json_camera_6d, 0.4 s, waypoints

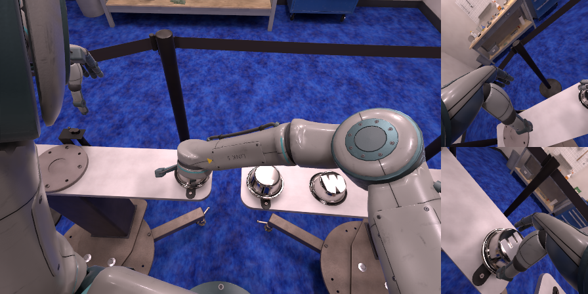R -93 56 742, 0 58 81, -22 -79 57, 93, tips 15 -10 122, 24 104 119, 6 105 123, -9 31 78, -18 32 70. L -288 -127 533, 0 58 82, 4 81 -58, 93, tips 15 10 122, 21 -103 119, 4 -105 123, -13 -106 119, -28 -102 98. Camera 696, 0 -58 -81
{"right": {"position": [-0.093, 0.056, 0.742], "rotation": [-0.975, 0.182, -0.129, -0.223, -0.794, 0.566], "gripper": 0.093, "thumb": [0.015, -0.010, 0.122], "index": [0.024, 0.104, 0.119], "middle": [0.006, 0.105, 0.123], "ring": [-0.009, 0.031, 0.078], "little": [-0.018, 0.032, 0.070]}, "left": {"position": [-0.288, -0.127, 0.533], "rotation": [0.999, -0.030, 0.023, 0.038, 0.815, -0.578], "gripper": 0.093, "thumb": [0.015, 0.010, 0.122], "index": [0.021, -0.103, 0.119], "middle": [0.004, -0.105, 0.123], "ring": [-0.013, -0.106, 0.119], "little": [-0.028, -0.102, 0.098]}}

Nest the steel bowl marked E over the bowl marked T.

{"right": {"position": [-0.092, 0.065, 0.756], "rotation": [-0.975, 0.182, -0.130, -0.224, -0.795, 0.563], "gripper": 0.076, "thumb": [0.015, 0.010, 0.124], "index": [0.023, 0.095, 0.122], "middle": [0.006, 0.094, 0.124], "ring": [-0.009, 0.031, 0.075], "little": [-0.017, 0.032, 0.068]}, "left": {"position": [-0.288, -0.127, 0.533], "rotation": [0.999, -0.031, 0.022, 0.038, 0.815, -0.578], "gripper": 0.093, "thumb": [0.015, 0.010, 0.122], "index": [0.021, -0.103, 0.119], "middle": [0.004, -0.105, 0.123], "ring": [-0.013, -0.106, 0.119], "little": [-0.028, -0.102, 0.098]}}
